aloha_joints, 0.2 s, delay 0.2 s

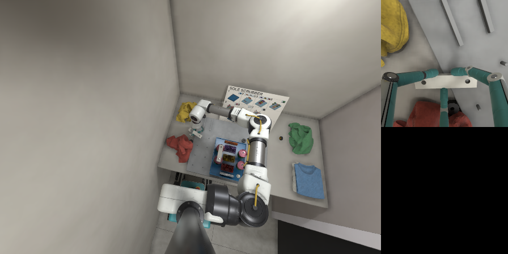R joints 81 16 -107 82 -97 69 37, 488 42 810, 0 0 -100, -86 -52 0, 32, tips 0 -20 199, 18 9 199, -23 12 201. Torso joints 414. Base. Camera 46 5 1916, 40 7 -92, 16 -99 0
[1.421, 0.274, -1.876, 1.425, -1.687, 1.208, 0.653, 0.18, 0.000, -0.020, 0.199, 0.018, 0.009, 0.199, -0.023, 0.012, 0.201, 0.414, 0.000, 0.000, 0.000]

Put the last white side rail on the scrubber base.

[1.449, 0.284, -1.861, 1.451, -1.669, 1.234, 0.660, 0.10, 0.000, -0.016, 0.198, 0.009, 0.010, 0.198, -0.013, 0.005, 0.198, 0.414, 0.000, 0.000, 0.000]
